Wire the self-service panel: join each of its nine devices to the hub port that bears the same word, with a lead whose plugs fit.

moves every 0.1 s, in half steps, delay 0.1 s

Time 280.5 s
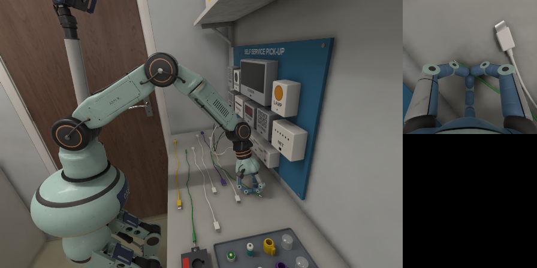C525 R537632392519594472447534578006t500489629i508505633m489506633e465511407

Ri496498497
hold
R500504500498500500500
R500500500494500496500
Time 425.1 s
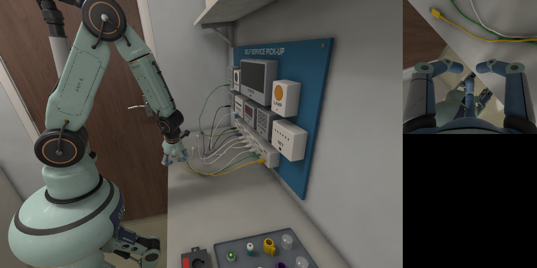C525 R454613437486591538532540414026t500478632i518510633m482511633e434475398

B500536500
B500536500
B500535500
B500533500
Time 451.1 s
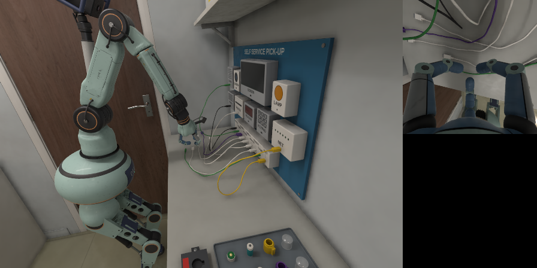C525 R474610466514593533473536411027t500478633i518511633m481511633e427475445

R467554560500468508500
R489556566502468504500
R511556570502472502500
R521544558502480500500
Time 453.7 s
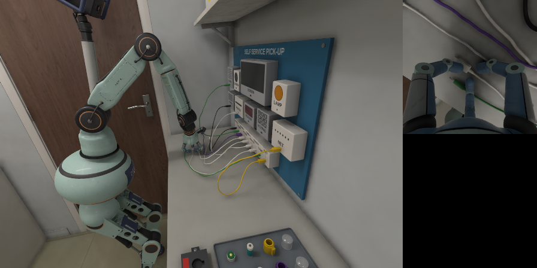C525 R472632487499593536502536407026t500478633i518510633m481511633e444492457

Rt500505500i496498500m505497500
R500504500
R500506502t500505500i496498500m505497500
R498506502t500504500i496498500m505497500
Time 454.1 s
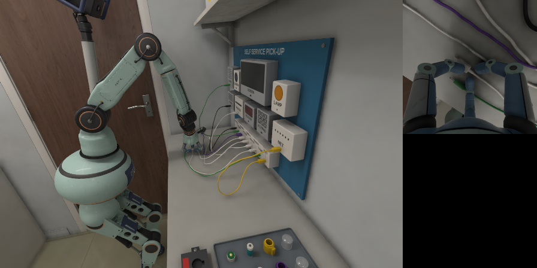C525 R472632487499593536502536407019t500483633i516509633m485508633e444492457

R498508502t500504500i496498500m505497500
R498508502500500500500i496498500m505497500
R498510500t500503501i495498500m505497500
Rt500503501i495498500m501500499
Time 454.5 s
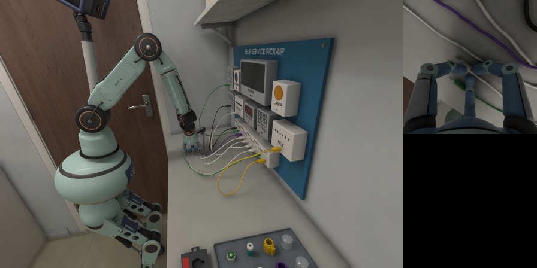C525 R472632488500593536502536407010t500486632i512506633m490505634e444492457

Ri495498500
Rt500503501i495498500
Ri500500499
Rt500503501i500500499
hold
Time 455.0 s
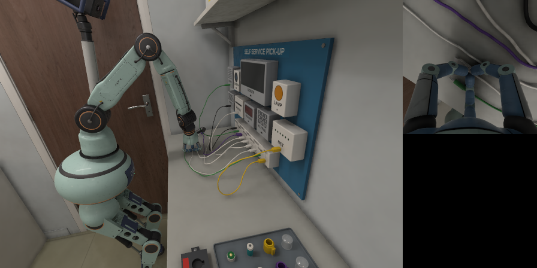C525 R472632487500593536502536407005t500489630i510506633m491506632e444492457

Rt500502502
Rt500499502
Rt500499501i497498498m502498498
Ri496498497m503498498
R500508502
R500506502504500502500
R500502500510500502500
R498500500514500500500
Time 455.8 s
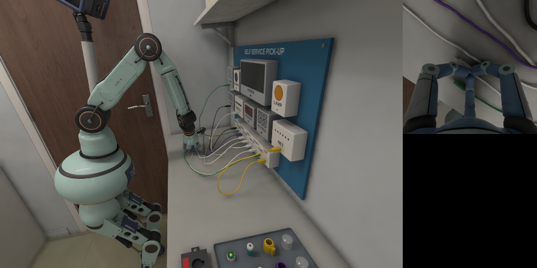C525 R472632487500593538502538407005t500489630i509505632m491505632e444492456

R498498500518500500500
R500494498522500502500
R500490496526498502500
R502486496526498500500t500501500m504499498
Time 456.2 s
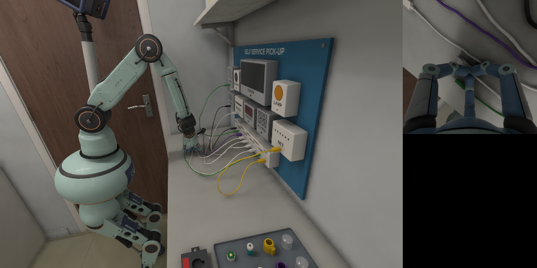C525 R472631487499586551501551414005t500489631i509504632m491504632e447494451

R502484496524500500500
R500484498516500500500m503499498
R498486498508500500500i497499499m503499499
R498492500
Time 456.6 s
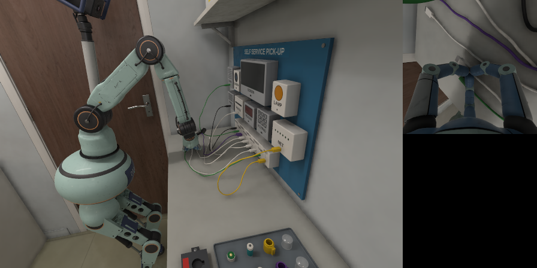C525 R472627487499578563502563422004t500489631i509504632m491504632e448495447

R500498500
Rm503499498
R500500500i496499498
R500498498500502500500
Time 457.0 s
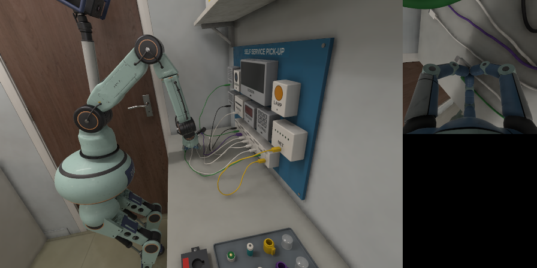C525 R472627487499578563502563422004t500489631i509504633m491504633e448495447

R496486486498506504500
R492474472494512508500
R490458460490522510500t500501500i496498497m504499497
R490446450488528512500
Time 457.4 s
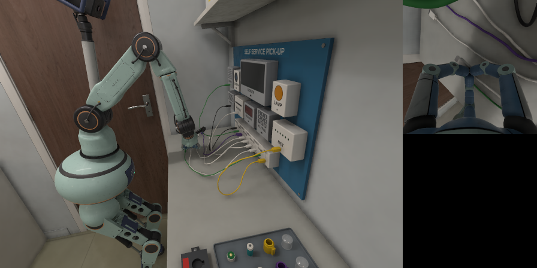C525 R471623483500580561494560421004t500489631i509504633m491504633e442488444

R491438446488530512500i495498497m505498497
R496436448486532508500t500501500
R500436450486532506500i494498497m506498497
R500434450488534504500t500502499
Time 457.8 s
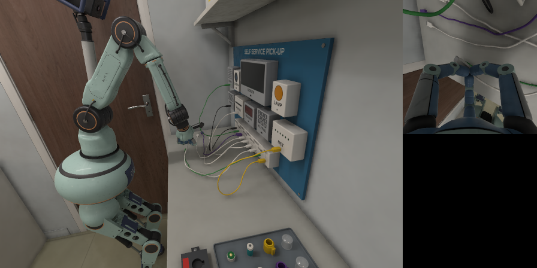C525 R470611472507585553473553419003t500490631i509503632m491503632e431478442

R500442454488534504500
R500450458488532504500i494498496
R504460460488534504500
R508470464490534504500
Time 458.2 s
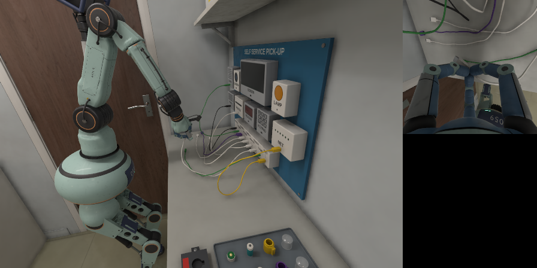C525 R470597460518590541449544426003t500490631i509503633m492503633e411467441

R518474466490534504500
R528474468490534502500
R538472468492534500500
R546468468494536496500
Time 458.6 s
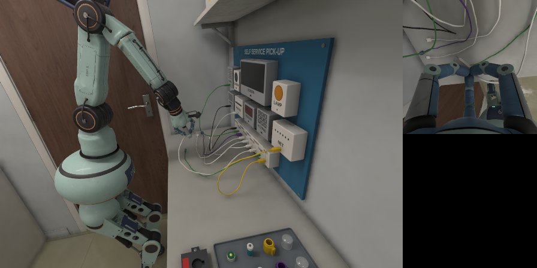C525 R474591454525592530432539437003t500490631i509503633m492503633e406465441

R552464468496536492500
R556458467496534490500
R564452469496534488500
R570450473500532486500
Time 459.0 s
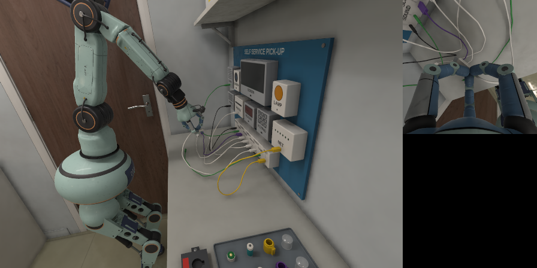C525 R488582445537591517419541458003t500490631i508503633m492503633e403464441

R580460479502530484500
R592472487502528486500
R598488501504522488500
R596502513506516490500
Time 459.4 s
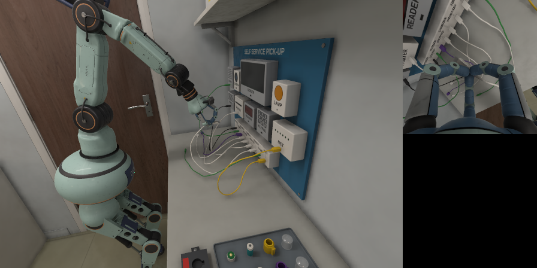C525 R507574442549587509416550477003t500490631i508503633m492503633e410466441

R594512521504510494500
R590520523502506496500
R570524521502504496500
R548524516
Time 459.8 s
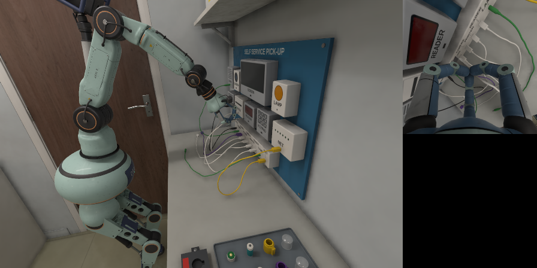C525 R527577446553585508417553485003t500490631i508503633m492503633e424474442

R524514510
R506504504500498500500
hold
hold
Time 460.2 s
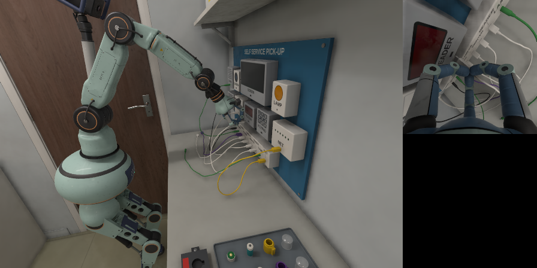C525 R531579448553584508417554485003t500490631i508503633m492503633e428476443

hold
R504502502
R506502502502500502500
R508504502504500502500
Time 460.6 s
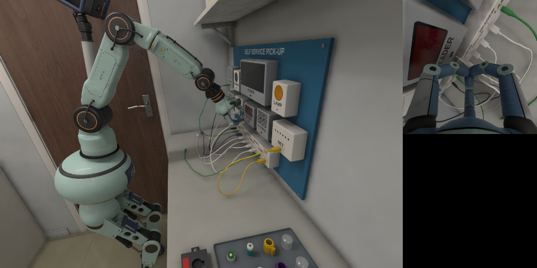C525 R532580448553584509417554485003t500490631i508503633m492503633e428476443

R506504502504500502500
R506504504504500502500
R506502502502500502500
hold
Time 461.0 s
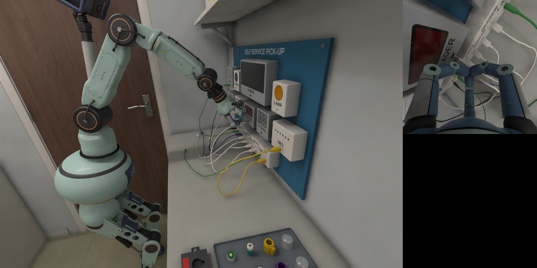C525 R534580449551585511416552486003t500490631i508503633m492503633e430477442

R502500500
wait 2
R502500500
R504498500
R504498500
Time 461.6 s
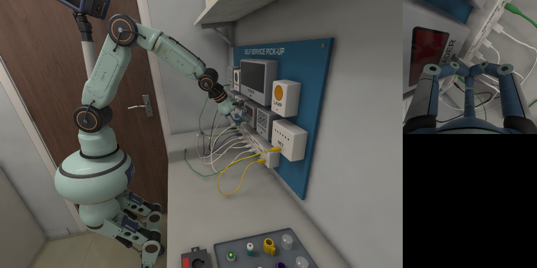C525 R534580449551585511416552486003t500490631i508503633m492503633e430478442

R504500500
R506500500
R506500500
hold
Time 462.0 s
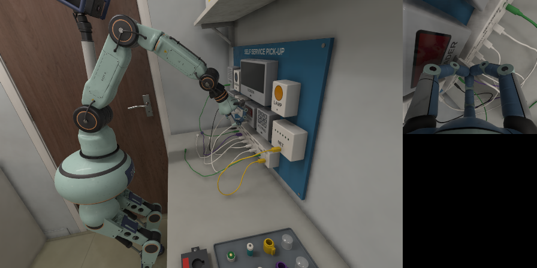C525 R535580449551585511416552486002t500490631i508504633m492504633e431478442

R504500500
hold
hold
R502500502502500496500t500502499i493497495m507497495
R504500502502500492500t500504498i490495493m510495493
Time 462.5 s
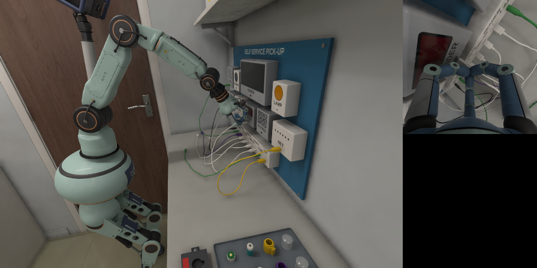C525 R535580449551585511416553486002t500491631i508504633m492504633e431478442

R504498502502500490500
R504498500502500490500
R504498500502500492500t500505497
R506498500500500492500i489494493
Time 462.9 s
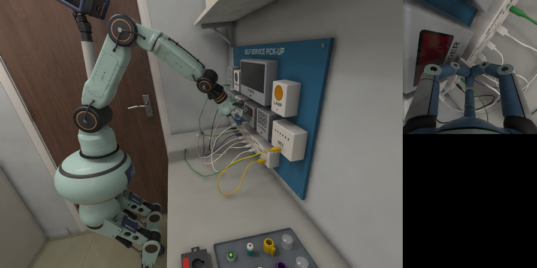C525 R535580449557581513420558487002t500491631i508504633m492504633e430477442

R506498500500500492500
R506498502502500492500
R506498500502500492500i489494492m511494492
R508498500500500492500
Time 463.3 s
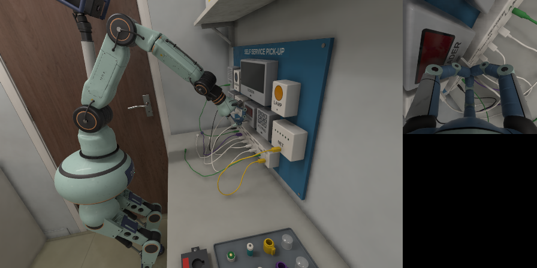C525 R536580449561578514423562488001t500493630i508504633m492504633e429477442

hold
R506500500
R506500500500500498500
hold
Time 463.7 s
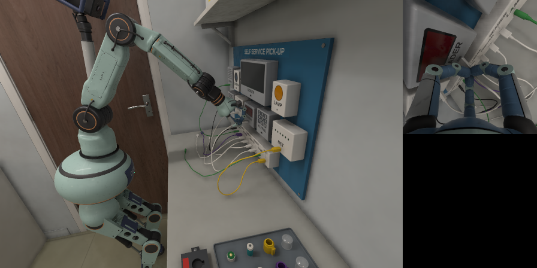C525 R536580449563576513425564488001t500493630i508504633m491504633e429477442

hold
R508500498t500505497i487493491m513493491
R510500498t500508494i482490485m518490485
R512500498t500509493i481489484m519490484
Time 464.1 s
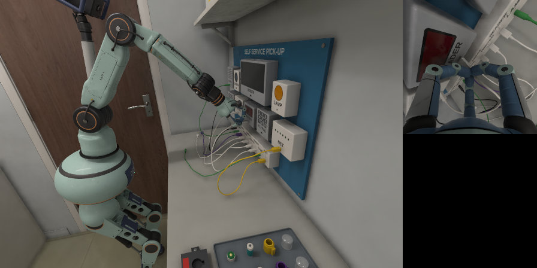C525 R536580449563576514425565488001t500494630i508505633m492504633e429477442

R514500500t500509493i481489483
R516498500m520489483
R514500502
R512500502
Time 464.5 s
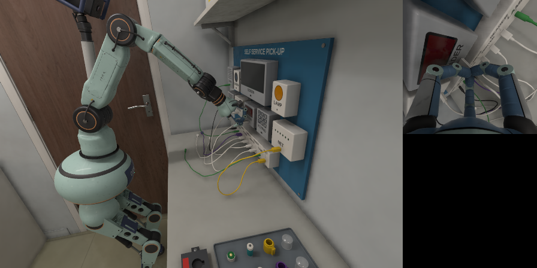C525 R537580449563576514425565488000t500494630i508505633m492505633e430478442

R514500500
R514500500
hold
hold
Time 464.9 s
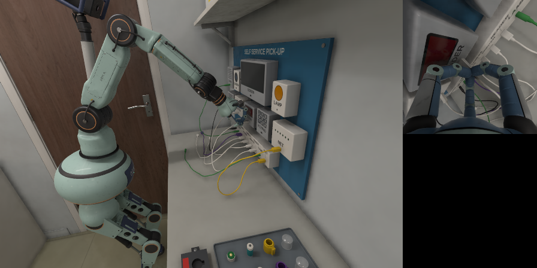C525 R537579449563576514425565488000t500495630i508505633m492505633e430478442

R510500500t500507494i482489485m518489485
R508500500t500506495i484490487m517490487
R504500500t500506496i484490488m516491488
R500500498t500505496i485491488
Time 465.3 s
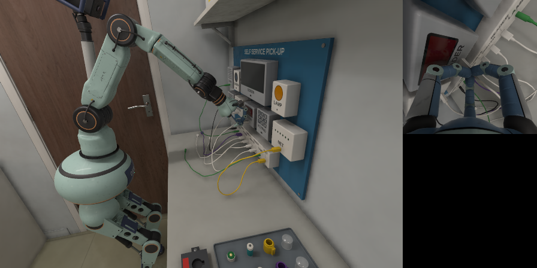C525 R537579449563576514425565488000t500495630i508505633m492505633e430478442

R498500498i485491489m515492489
R496500498
R496500498i486492489
R494500498t500504497i489495492m511495492
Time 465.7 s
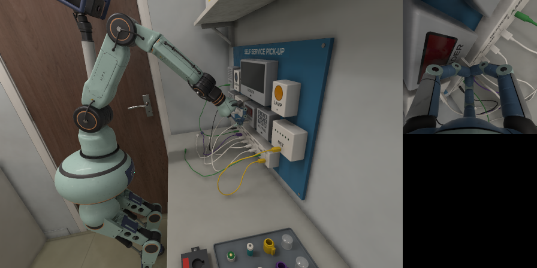C525 R537579449564576513425565488000t500493631i508503634m492503634e429477442

Rt500505497i488494491m513495491
Rt500506496i487494490m514495490
Rt500507495i486494489m515494489
hold
R494498498
R482486496t500504497i490496492m510497492
